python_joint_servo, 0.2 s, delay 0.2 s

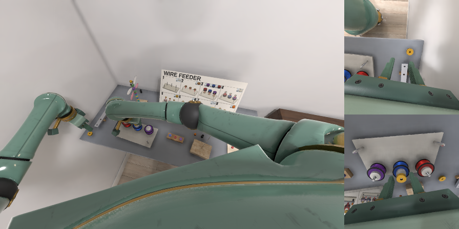R joints 56 -14 -79 56 68 -104 127, 447 101 76, 20 -9 -98, 42 91 0, 40. L joints 35 39 -32 83 86 -116 18, 477 350 91, 0 0 -100, 64 77 0, 38. Torso joints 418. Base. Head -15 58. Camera 108 -17 641, 51 -14 -85, -26 -97 0
right.servo_j([0.973, -0.247, -1.372, 0.986, 1.190, -1.823, 2.215])
right.gripper.move(0.040)
left.servo_j([0.618, 0.675, -0.556, 1.447, 1.496, -2.031, 0.323])
left.gripper.move(0.038)
torso.move(0.418)
base.move(0.000, 0.000, 0.000)
head.move(-0.262, 1.012)

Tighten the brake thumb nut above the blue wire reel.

right.servo_j([0.993, -0.269, -1.249, 0.829, 1.342, -1.787, 2.019])
head.move(-0.261, 1.012)
